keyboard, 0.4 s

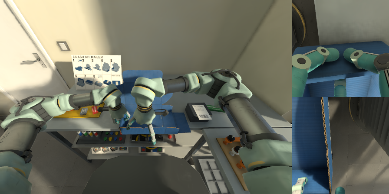R -6 446 260, -1 100 -2, -49 -2 -87, 142, tips 0 -82 147, 71 41 147, -71 41 147. L -147 503 351, 0 99 17, -51 -15 85, 13, tips 0 14 146, 11 -5 146, -15 -9 146. Base. Head 0 42. Camera 1410, 0 67 74, 100 0 0

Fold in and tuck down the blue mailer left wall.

L> x13 thumb 0 -20 -9 index -19 11 -14 middle 23 13 -14
